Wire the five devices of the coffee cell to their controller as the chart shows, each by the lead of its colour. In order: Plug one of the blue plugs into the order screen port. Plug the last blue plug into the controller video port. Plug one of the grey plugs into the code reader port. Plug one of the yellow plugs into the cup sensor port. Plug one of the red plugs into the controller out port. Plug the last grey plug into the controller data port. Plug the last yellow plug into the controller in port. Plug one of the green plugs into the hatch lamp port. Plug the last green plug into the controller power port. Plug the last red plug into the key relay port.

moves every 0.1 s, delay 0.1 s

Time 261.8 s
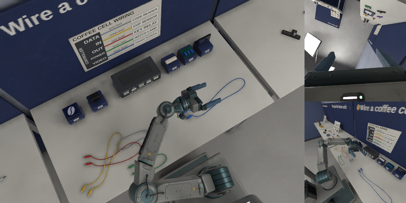C569 R570772360591508540461544581110e492782253

R501497498501498505500
R501497497502498507500
R502496496502498510500
R502496496502497512500
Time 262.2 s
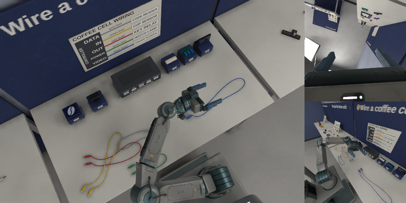C569 R570771359589516542455537581110e495776250

R503496495502497514500
R504497496502497516500
R505497497501496518500
R507499498501496520500
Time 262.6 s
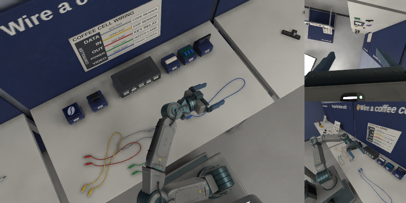C569 R571770357581534548444523579110e505763244

R507502499500496521500
R507505501499496523500
R507508502497496524500e547460496
R508511504496497524500e551461501
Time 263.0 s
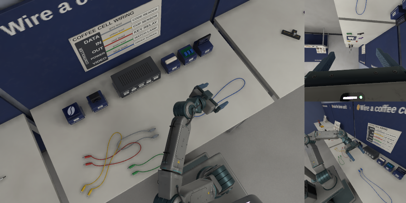C569 R574772357563558551435504576110e522747241

R507515506495497525500e553463507
R505519508493497525500e553466512
R504523509491497525500e553469518
R502527510490498524500e553473524
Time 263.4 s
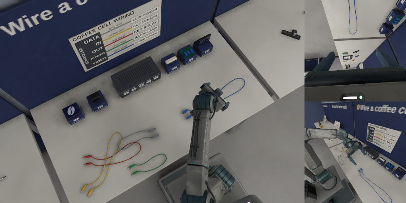C569 R576779360536581547433487574110e544733246

R500530511489499523500e552477529
R497533511488499522500e549481534
R494536510486499521500e545486539
R492538509485499520500e541490542
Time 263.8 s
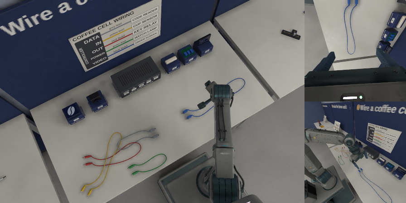C569 R574795365503596529439479576110e564724259

R491538509485499518500e536494545
R490538508485500516500e531498546
R488539505485500514500
R487539503486500513500
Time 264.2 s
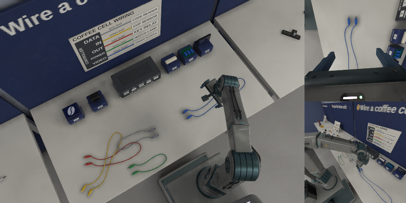C569 R570809368483598510443482580110e578723278

R487537502486500511500e516506543
R488534501487501509500e511508541
R487532500487501507500e508509538
R490529498489501506500e506510534
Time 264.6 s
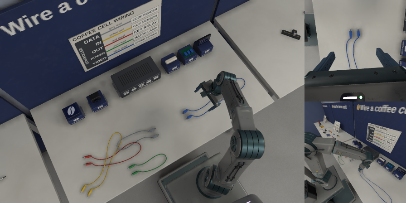C569 R565824368470595491445490583110e584726295

R491526498490500505500e503510529
R492523497491500504500e502509525
R493519497493501503500e501508520
R495514498495501502500e500506515
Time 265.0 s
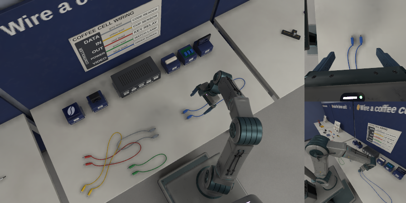C569 R561834367464591479446498584110e585730306

R496510498496500502500e500505511
R498505499
hold
hold
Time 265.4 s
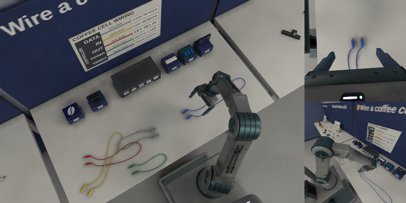C569 R561836366462589476446500584110e585732309

hold
hold
R499503498503500502460
R498507495506500504460
R497511491510500506460
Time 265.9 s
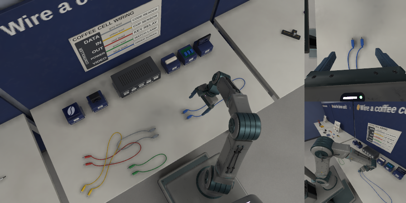C569 R560837366461589479446497584074e585731308

R497513489513500509460
R496516486517499512460
R496519485519499512460
R497516487515500509500e520499491
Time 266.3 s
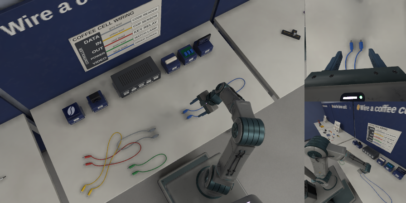C569 R558843361448586496448472581070e588729302

R499510492510500506500e531502494
R500509494506500504468e543507496
R499508494505499504500e552512496
R499504495506500504500e555515493
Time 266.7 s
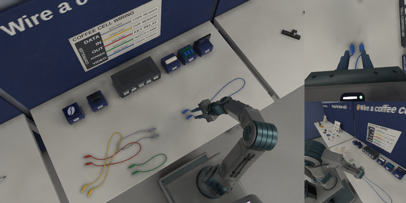C569 R557848357442581508451457576024e605732300

R499502496507500505500e549515492
R497506496507500504500e543518496
R493516499e539524511
R491524501e534528522
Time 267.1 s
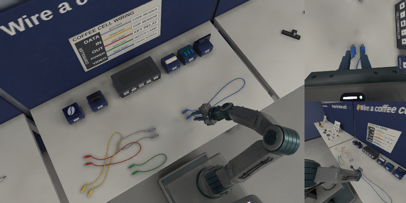C569 R556852356437576516453447571024e623739299

R493523502
R498516501
R500511500
R500508499e510510506
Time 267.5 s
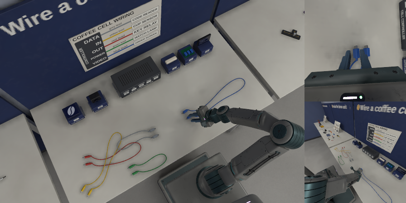C569 R554859356437576515453447571024e630747306

R500505500e508507503
Re503504503
R498503502
R497503504
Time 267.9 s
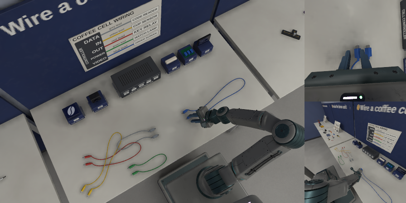C569 R554860356437576516454446570024e632749307

R496503506
R496504506
R496505505e501506508
R497505503499500500495e502506507
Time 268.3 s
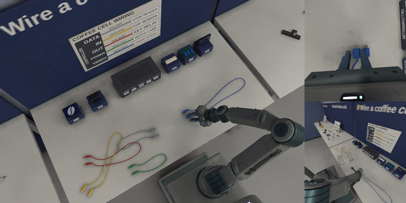C569 R553860358437576516453446570025e632750309

R499504501e500503505
Re498500504
hold
R500502500498500498500
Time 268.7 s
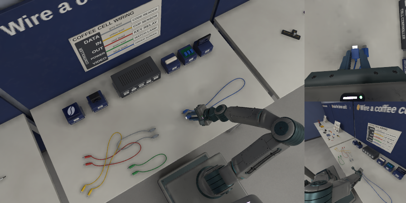C569 R552860359436575516454446570021e633751310

R499502500492500495497e474485507
R499501501486500491509e457478511
R499501501484500489500
R499500500484500488500
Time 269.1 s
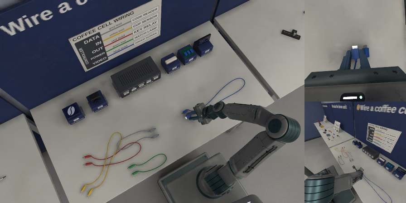C569 R552861359443582505450460577021e619744314

R500500500484500489500
R500500500484500489500
R500500500484500489500
R500501500486500490500
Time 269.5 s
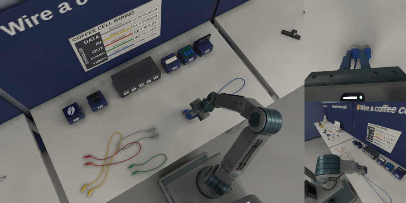C569 R552861359456589485446487583021e603741320

R500504500491500493500
R500507500
R500507500
R500506500500500500490
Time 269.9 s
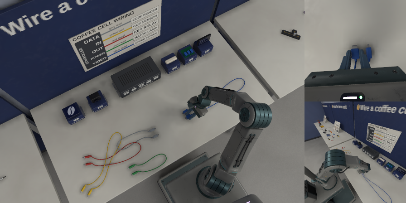C569 R552863359463590475445500584021e600743324

hold
hold
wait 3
R501491502501503500500
R504478507501506500500
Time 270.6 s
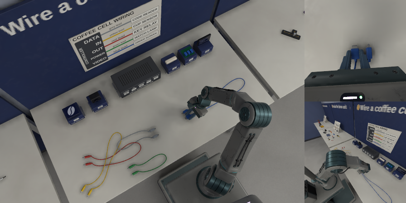C569 R552862360463590476446500584020e600742323

R509467517500513500500
R514465529500521500500
R522471542500526500500
R527478550500528500500
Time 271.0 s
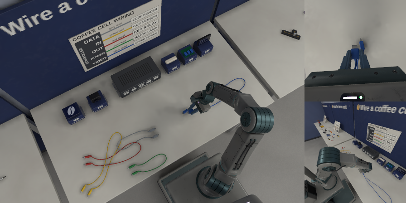C569 R558849371459590487471500596020e599737315

R530488555500530500500
R531494556501530500500
R532499556501529500500
R533500557501529500500
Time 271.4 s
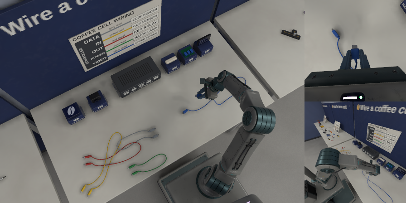C569 R570845391457590503508500600020e602741320

R533501557500530500500
R532501557500530499500
R531503557500530499500
R530504558501530499500
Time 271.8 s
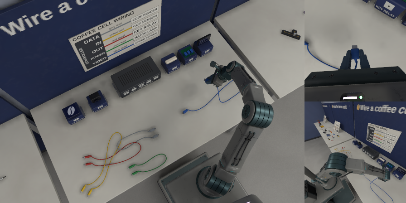C569 R585846418464591522553501585020e603748329

R526507559501530499500
R521509559501529499500
R511513552500524500500
R502515541501518500500
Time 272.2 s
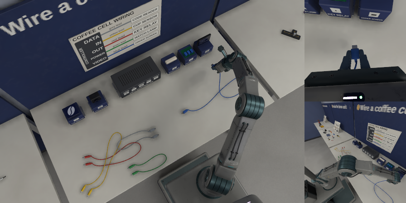C569 R594850441475591534582501557020e598759342

R495514528501510499500
R492511518501504499500
R495506509
hold
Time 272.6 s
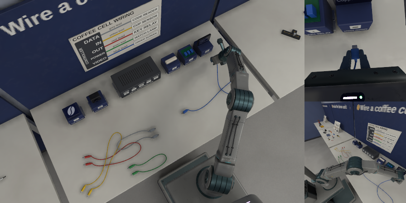C569 R592854450480591537587500549020e594766348

R499500500
hold
hold
hold
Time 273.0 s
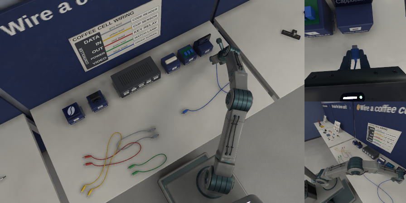C569 R592854450479591537587500549020e594766348

R498501509
R495502518
R492503521
R491501517500500501500
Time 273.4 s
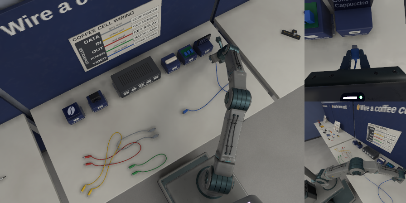C569 R591855456479591537587500550020e593771352

R493499511
R495499508
R497500506
R497500505
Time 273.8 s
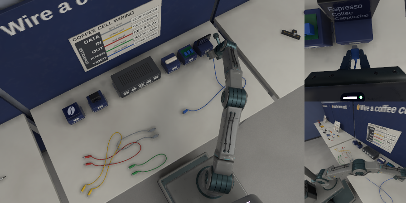C569 R588855459479591537587501550020e592776354

R497500505501500500500
R496499506503500501500
R495499507503500502500
R495499508
